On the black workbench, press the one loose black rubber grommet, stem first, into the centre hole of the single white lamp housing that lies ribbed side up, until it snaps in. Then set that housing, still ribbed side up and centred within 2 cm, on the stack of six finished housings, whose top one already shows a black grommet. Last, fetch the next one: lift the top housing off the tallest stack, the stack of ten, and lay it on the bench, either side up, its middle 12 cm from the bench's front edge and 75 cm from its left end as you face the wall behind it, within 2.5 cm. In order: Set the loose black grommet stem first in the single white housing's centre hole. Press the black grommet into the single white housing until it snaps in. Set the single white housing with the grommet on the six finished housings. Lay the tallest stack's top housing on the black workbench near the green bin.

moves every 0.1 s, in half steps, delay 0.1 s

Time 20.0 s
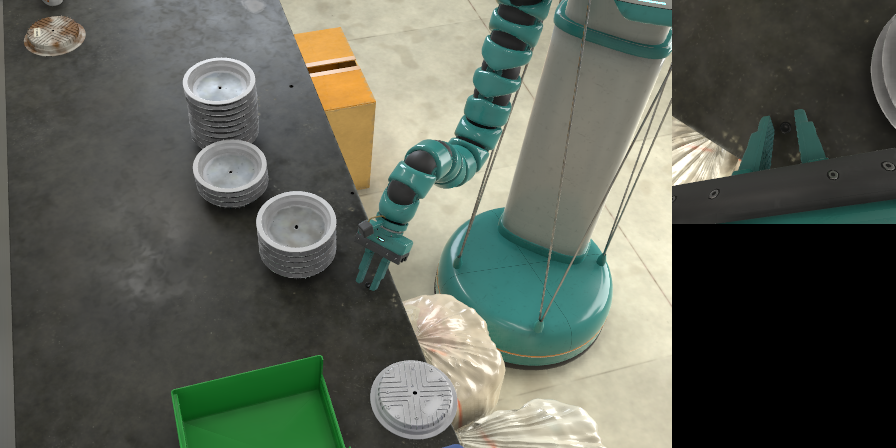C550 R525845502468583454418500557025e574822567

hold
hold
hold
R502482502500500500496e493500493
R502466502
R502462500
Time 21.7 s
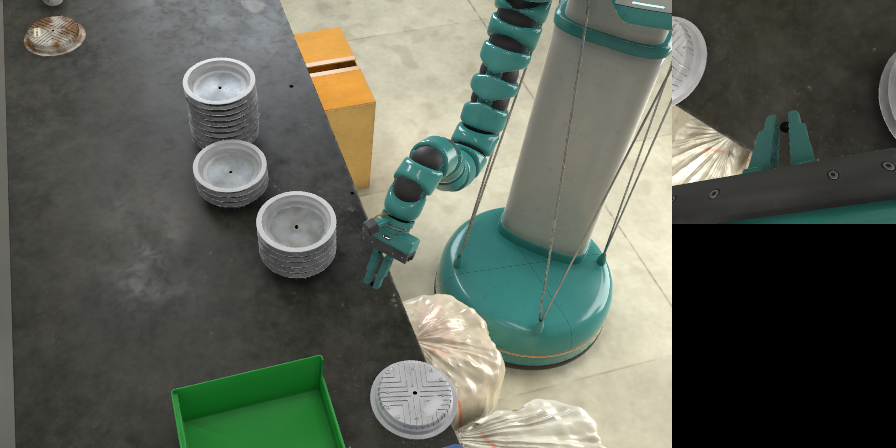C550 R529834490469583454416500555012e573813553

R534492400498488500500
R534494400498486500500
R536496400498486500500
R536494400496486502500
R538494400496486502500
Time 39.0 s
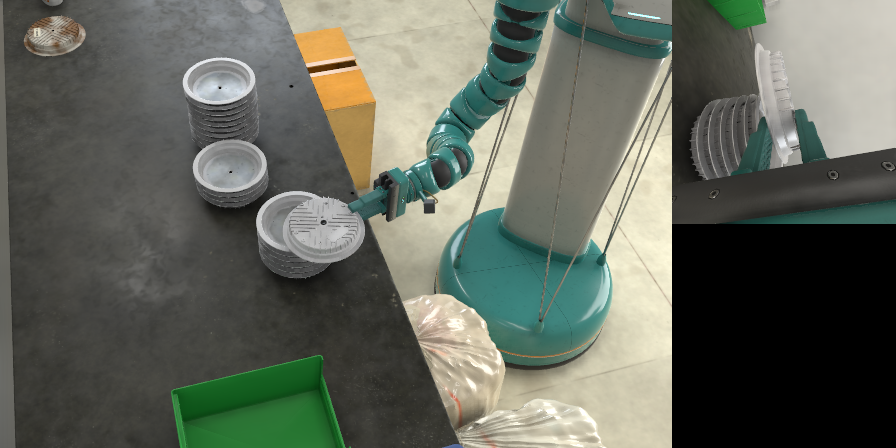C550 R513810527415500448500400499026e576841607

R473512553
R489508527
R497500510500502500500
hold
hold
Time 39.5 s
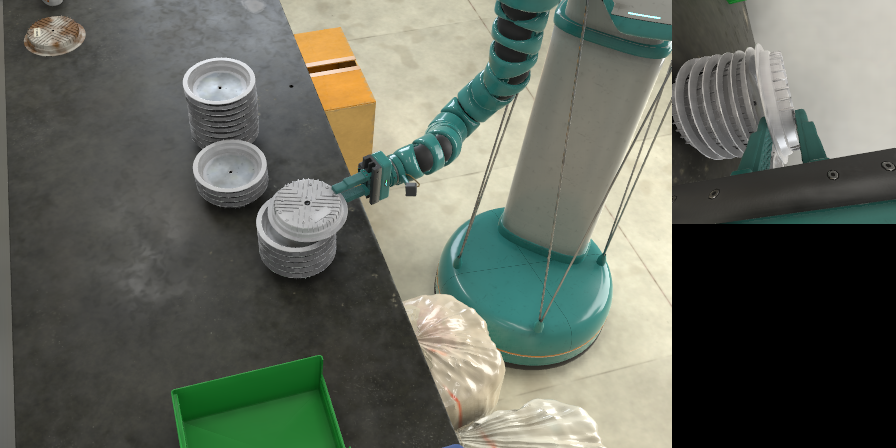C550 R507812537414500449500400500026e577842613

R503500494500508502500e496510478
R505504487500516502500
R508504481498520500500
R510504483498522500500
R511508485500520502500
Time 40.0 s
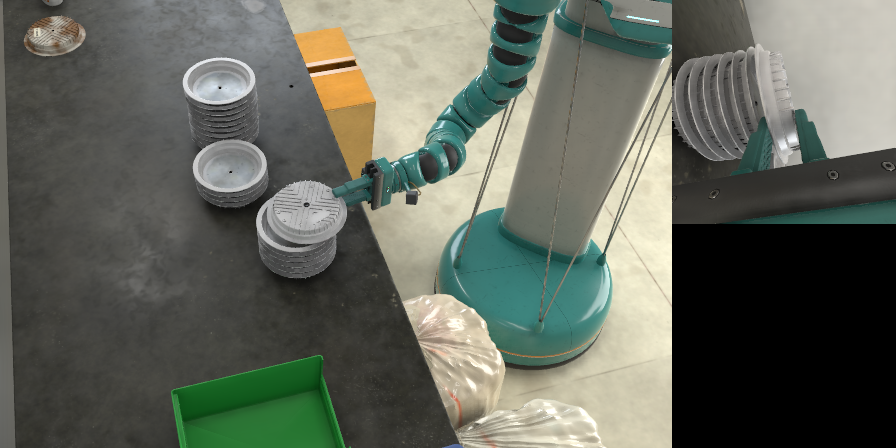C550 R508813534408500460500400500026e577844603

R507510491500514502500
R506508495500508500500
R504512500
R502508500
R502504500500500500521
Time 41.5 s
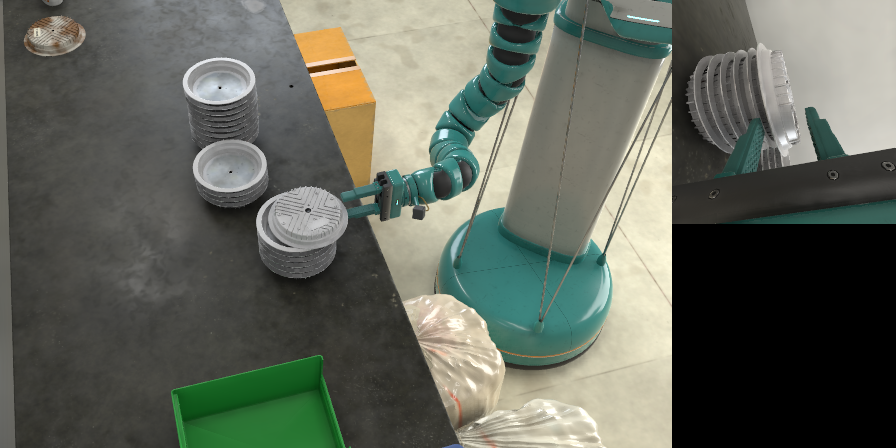C550 R514816534405500469500400500047e580844601

R498470498
R475480492
R465488490
R467494487
R473496491
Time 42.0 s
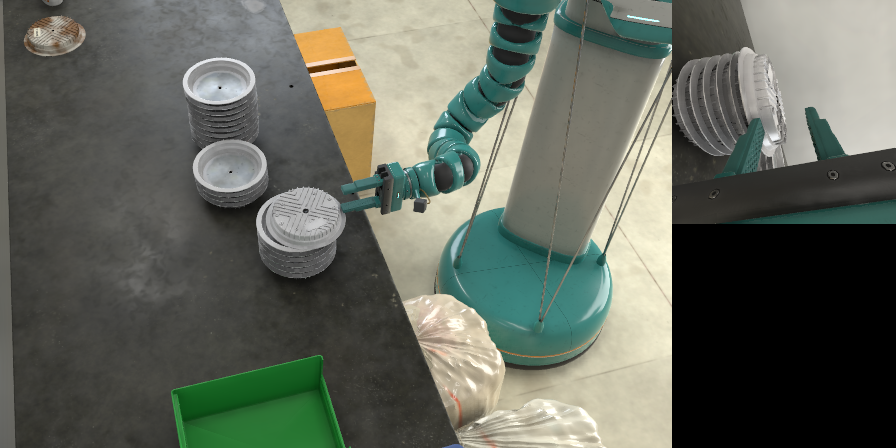C550 R510811532405500469500400500047e576842597

R479496494
R489498495
hold
hold
hold
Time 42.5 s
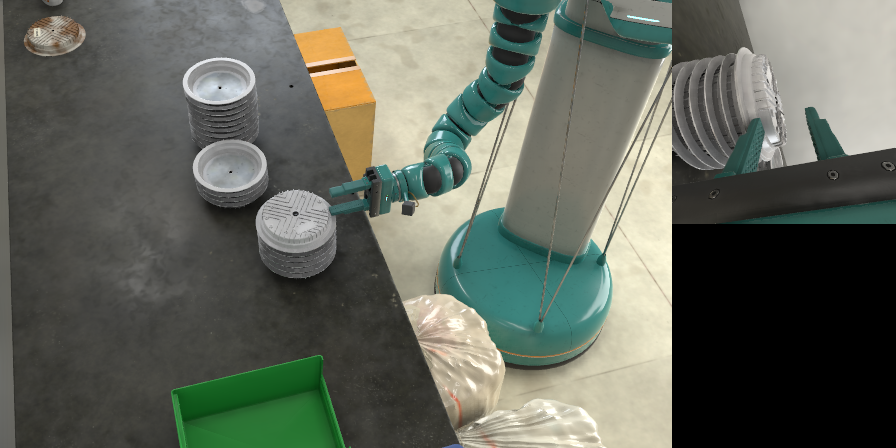C550 R506810531405500469500400500047e575842596

R505472510
R504450520500500500490
R480456544500504500500
R451478567500508500480e483498530
R434492581500510500500e484506540
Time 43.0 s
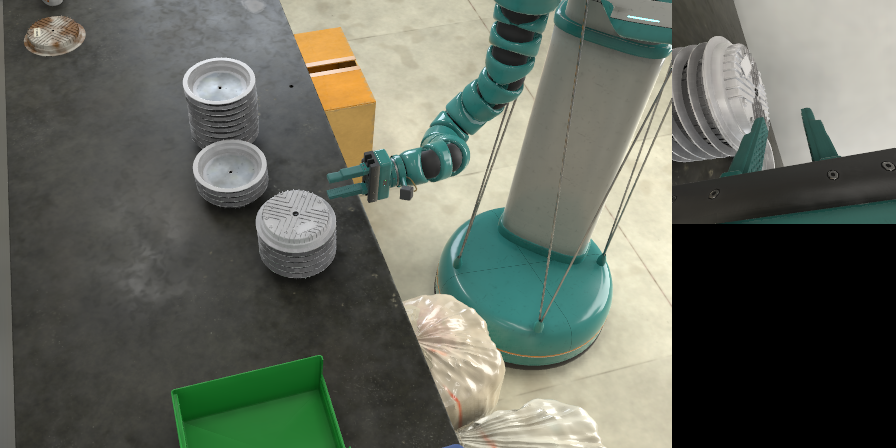C550 R501803539404501471499400500027e571839599

R432496583500510502491
R435496587500510502500
R439498589500510502492
R445496592498510502500
R449498596498512500500
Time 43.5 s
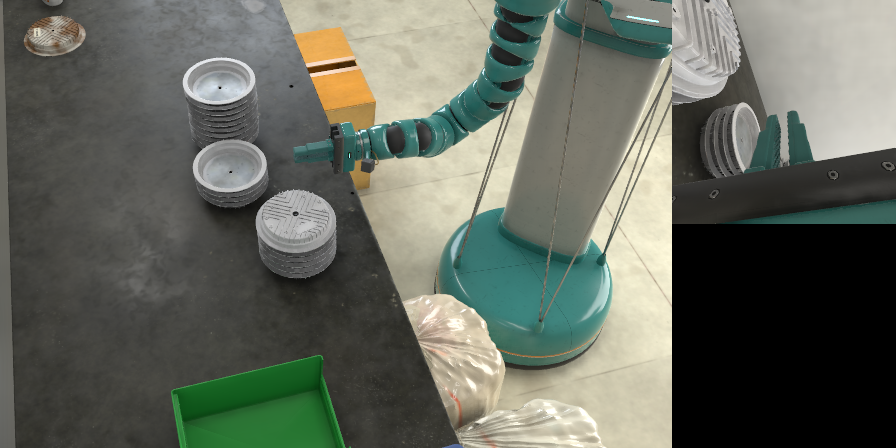C550 R483803563402500480500400500010e567839612

R456498599500510500500
R460498599500510502500
R464498602500510502500
R468498604500510500503e501502548
R473498605500510500500
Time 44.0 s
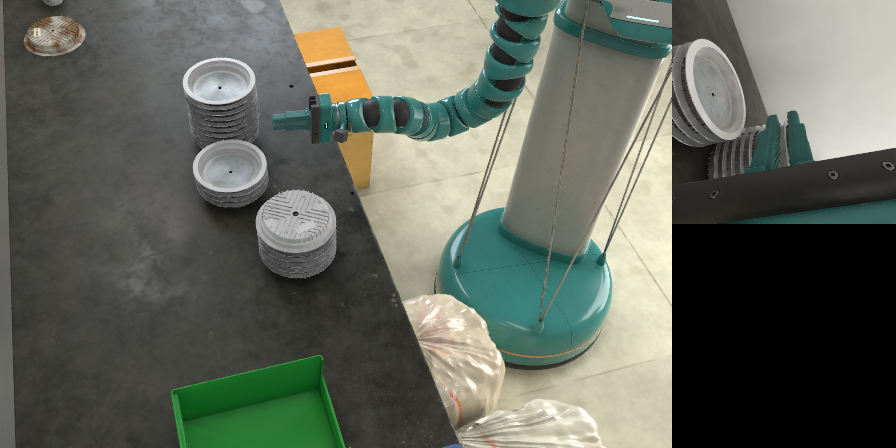C550 R473803587401500488500400500010e565839623

R475498605500510502500
R477498605500512502500
R480498599500510500496
R486498578500508500500
R492498557
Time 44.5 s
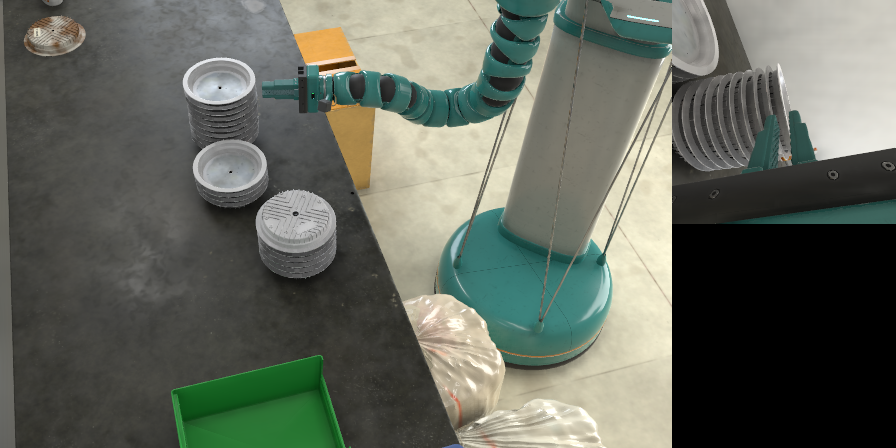C550 R465803616400500498500400500008e566838640

R497498530
R501498510500502500500
R502498500
hold
hold
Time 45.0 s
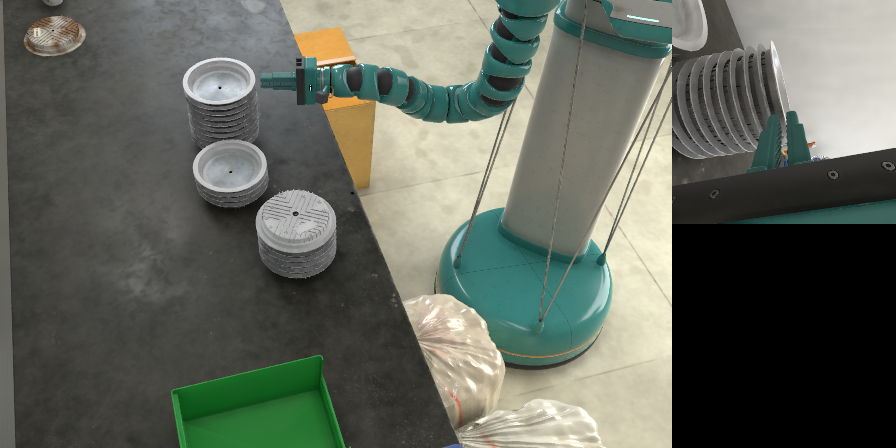C550 R465803620400500499500400500008e566838642

hold
hold
hold
R502498498
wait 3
R490500501
R478502500
R474500501
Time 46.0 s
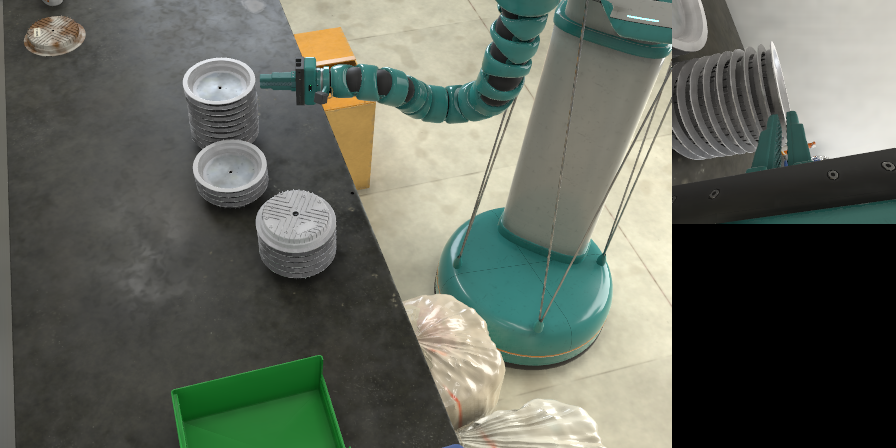C550 R464803619400500499500400500008e565838642

R478500500
R490498499
hold
R502496500500500502492
hold
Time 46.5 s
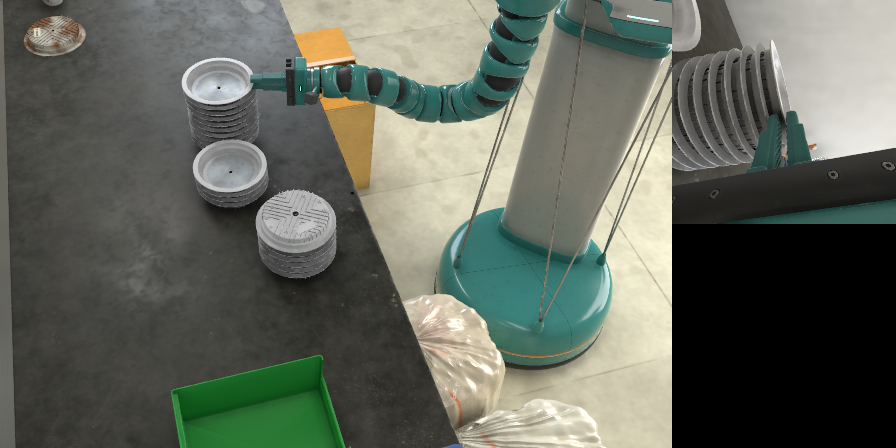C550 R459803620400500499500400500008e562837641

hold
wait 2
R502498500500500500500
hold
hold
R502480500
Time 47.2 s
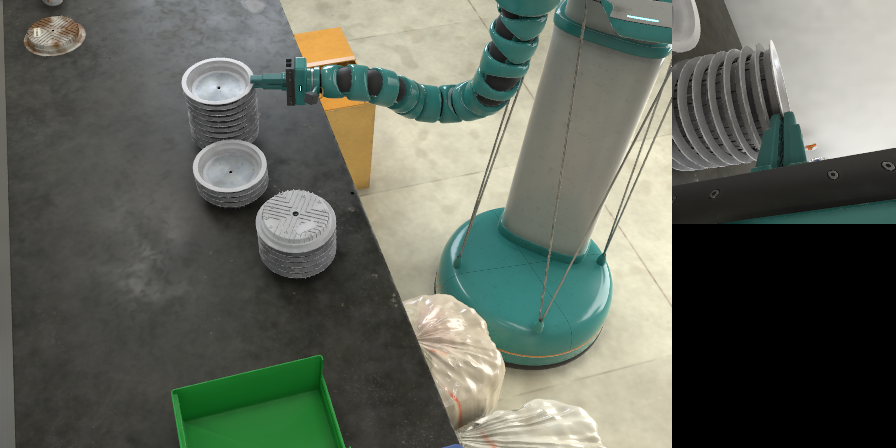C550 R459803619400500499500400500002e562837641

R502464500
R502456500
R500460500
R500474500
hold
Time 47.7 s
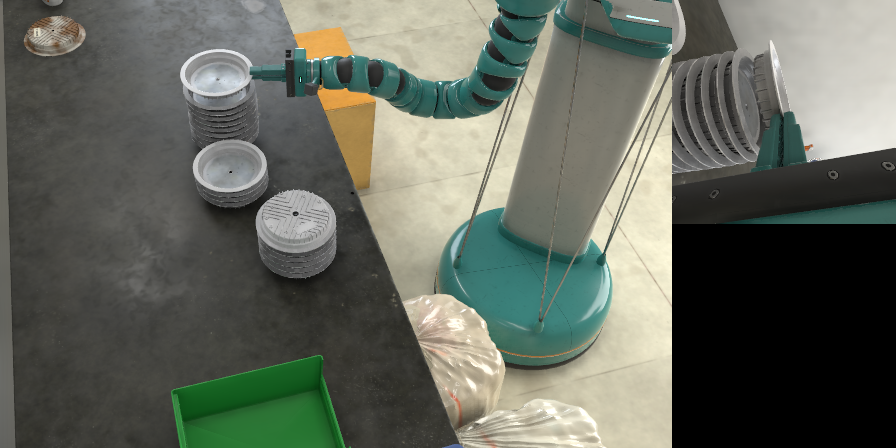C550 R459796619400501499499400500002e558832643

hold
hold
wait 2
R504498502
hold
hold
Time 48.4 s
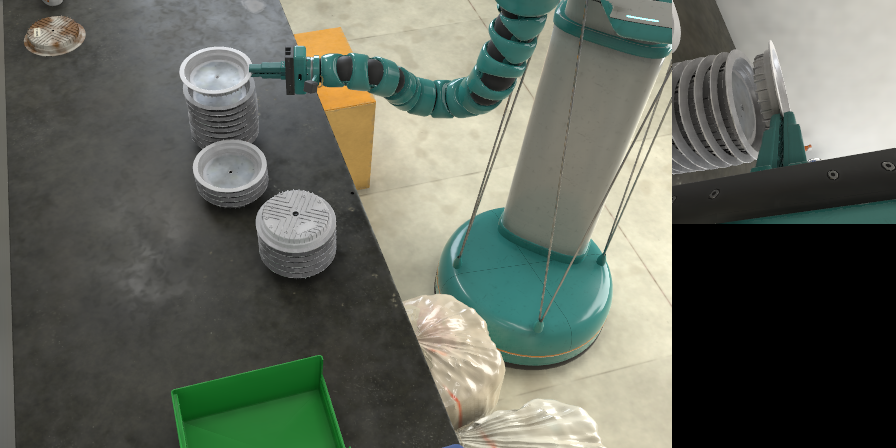C550 R459795619400500499500400500002e558832643

hold
R507496471500498502500e498508476
R514494440500494502500
R521494411498492502500
R524494397498490502500
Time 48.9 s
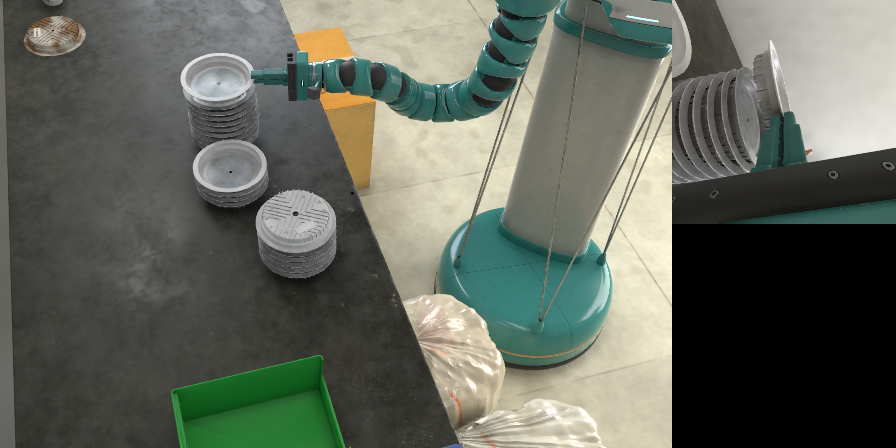C550 R461795611400500497500400500002e557833639

R527492389500488502500
R531492388500488502500
R533492388500490502500
R535494390500490500500
R537494390500488500500
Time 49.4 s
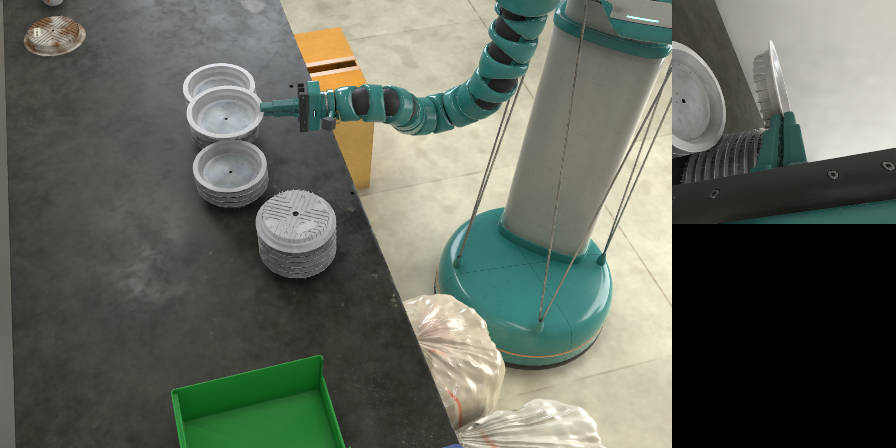C550 R468794582401500488500400500002e556833623

R539496393500488502500
R544498395500488502500e509502435
R548498397500488502500
R552498398500490500500
R556500400500490500500
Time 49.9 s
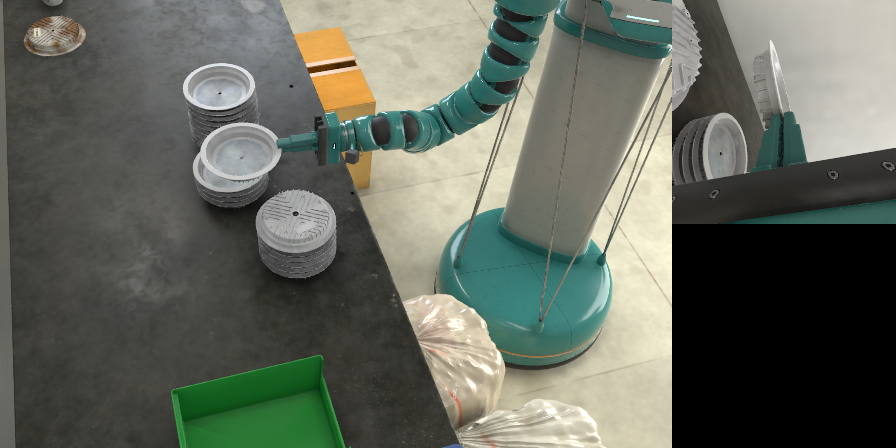C550 R479794553402500478500400500002e558832605

R560500401500488502500
R565500405498488502500
R567498407498490500500
R571498408500490500500
R573500410500488502500
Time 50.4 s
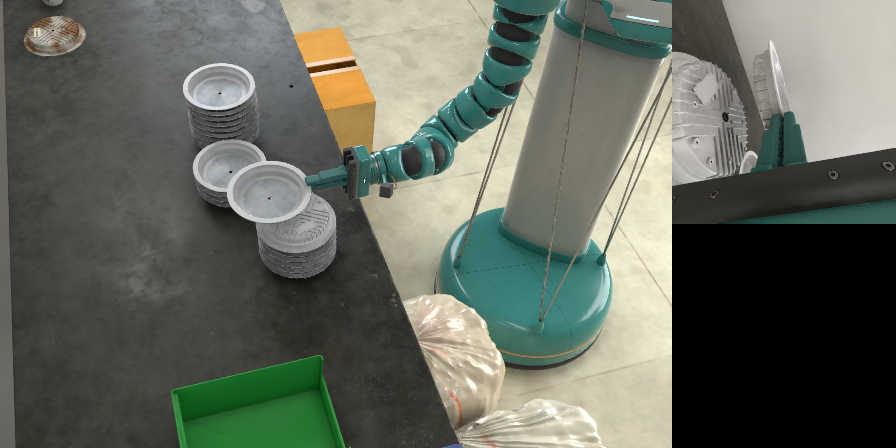C550 R497795524405500468500400500002e565831586

R576500416500488502500
R580500417500490500500e542500441
R584498419500490500500e548500439
R584502419500488502500
R583510423500488502500
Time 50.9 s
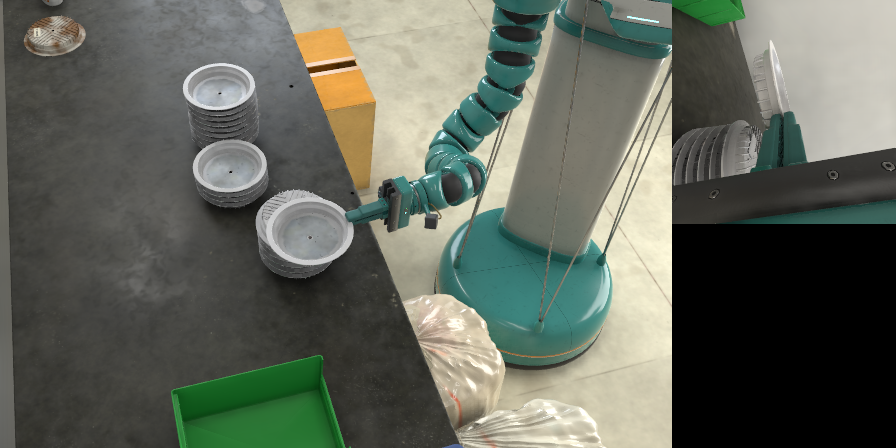C550 R518796501409500459500400499002e576831571

R575530428498490500500
R570550433498492500500
R553576444
R536592460
R523604471502498500500
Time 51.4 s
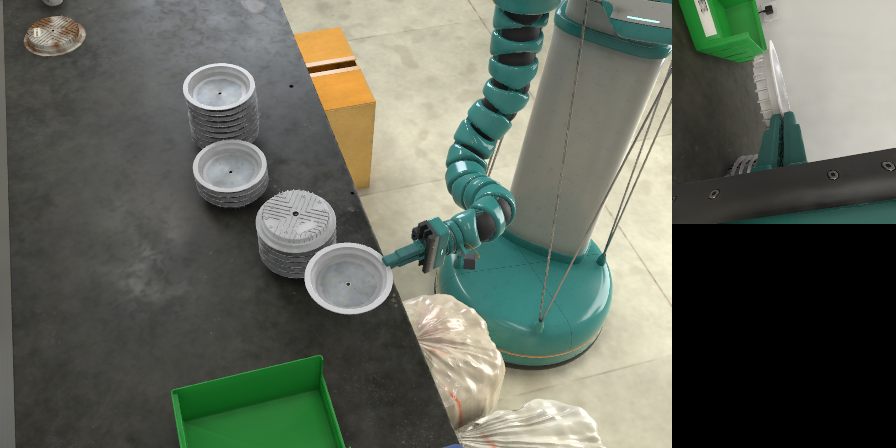C550 R533812485411499455501400500002e589838563

R520604476
R516598480
R513586485
R509562491
R504544498
